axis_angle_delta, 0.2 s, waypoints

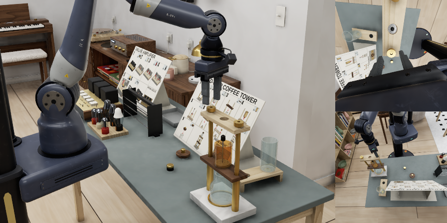R 401 -309 346, -1 -1 -100, -99 -11 1, 46. Base. Camera -497 -1098 762, 63 69 -36, 73 -68 -2

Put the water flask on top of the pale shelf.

position: 0.7 -0.4 1.4; rotation: 0.00 0.00 1.00 4.5
base: 0.0 0.0 0.0
